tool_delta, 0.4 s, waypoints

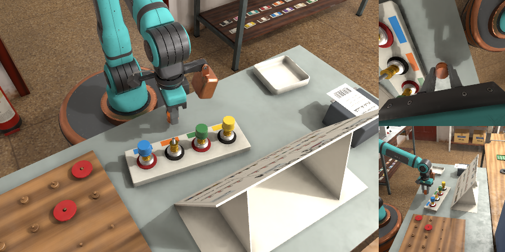R -52 620 564, 0 100 0, -34 0 94, 28. Camera 664, -1 76 65, 100 1 0

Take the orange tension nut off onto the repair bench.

R500500526500500499514
